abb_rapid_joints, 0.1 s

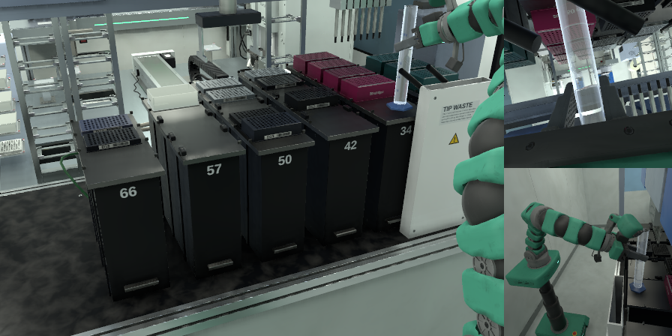R joints 10 13 20 10 25 19 -69, 737 -336 1409, 87 19 -46, -21 98 0, 30. Torso joints 480. Camera -265 480 1697, 83 -34 -45, -38 -92 -1
MoveAbsJ [9.8,12.8,20.5,10.4,25.2,19.0,-68.6], vmax, fine, tool0;
g_MoveTo 29.8;
Set_torso [479.7];

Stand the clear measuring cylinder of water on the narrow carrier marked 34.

MoveAbsJ [9.3,13.6,20.8,9.3,26.2,19.7,-68.6], vmax, fine, tool0;
g_MoveTo 19.9;
